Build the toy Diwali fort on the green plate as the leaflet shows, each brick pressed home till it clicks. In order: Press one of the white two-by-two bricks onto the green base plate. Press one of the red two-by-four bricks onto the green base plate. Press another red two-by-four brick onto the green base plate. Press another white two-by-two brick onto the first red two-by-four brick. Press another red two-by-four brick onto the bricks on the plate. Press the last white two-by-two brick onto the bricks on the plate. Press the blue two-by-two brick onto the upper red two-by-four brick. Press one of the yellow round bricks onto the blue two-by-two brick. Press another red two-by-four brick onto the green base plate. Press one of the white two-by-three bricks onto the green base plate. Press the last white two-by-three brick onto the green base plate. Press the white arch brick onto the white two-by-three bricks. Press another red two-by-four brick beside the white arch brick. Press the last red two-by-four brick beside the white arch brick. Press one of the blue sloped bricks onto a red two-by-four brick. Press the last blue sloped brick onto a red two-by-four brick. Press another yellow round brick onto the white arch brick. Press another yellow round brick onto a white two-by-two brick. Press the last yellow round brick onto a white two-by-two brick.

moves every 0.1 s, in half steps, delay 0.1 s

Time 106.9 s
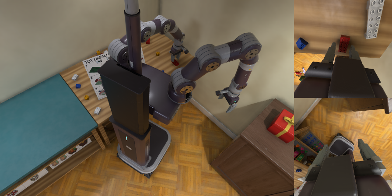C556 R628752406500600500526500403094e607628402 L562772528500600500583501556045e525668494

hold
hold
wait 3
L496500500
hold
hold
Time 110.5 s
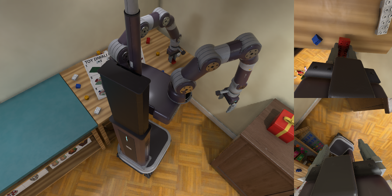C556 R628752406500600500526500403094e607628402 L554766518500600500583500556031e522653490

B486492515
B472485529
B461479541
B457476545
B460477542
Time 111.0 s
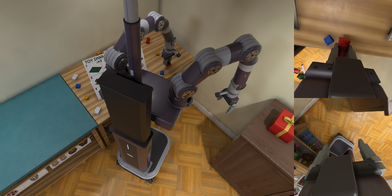C556 R627752405500600500534500406094e606628398 L544766511500600499578500562031e514653480

B468482534
L499506509 B481490520
L497504508500500500500
hold
hold
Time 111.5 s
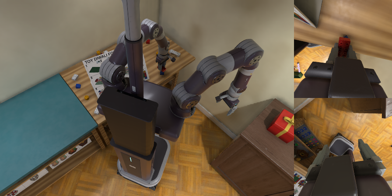C556 R625752401500600500543500410094e605628394 L532766498500600500572500570031e506653465

hold
hold
hold
hold
hold
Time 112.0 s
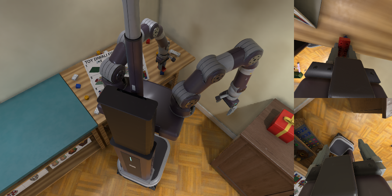C556 R625752401500600500543500410094e605628394 L533766498500600500572500570031e506653465

hold
hold
L492492507
L483486524
L465484548
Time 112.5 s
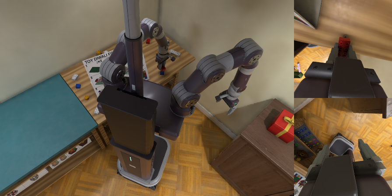C556 R625752401500600500543500410094e605628394 L532765500500600500572500570031e506653466

L447486569
L434490583
L427494588
L418498587503502501500
L413500585503502501500
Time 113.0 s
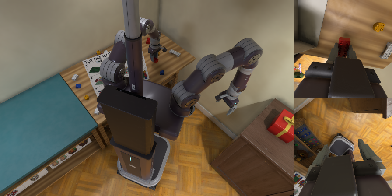C556 R625752402500600500543500410094e605628394 L516763521500600499572500570031e495656475

L408500583
L402502579
L397504567502502499500
L397504557
L408504540501502502500
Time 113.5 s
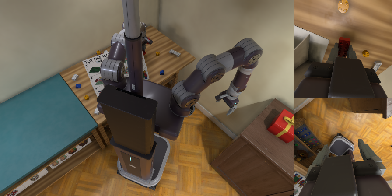C556 R625752402500600500543500410094e605628394 L491763542501600500573500569031e479668484

L416504526
Re503500501 L420504520e457516512
L406506511
L387510501
L380510488502502499500
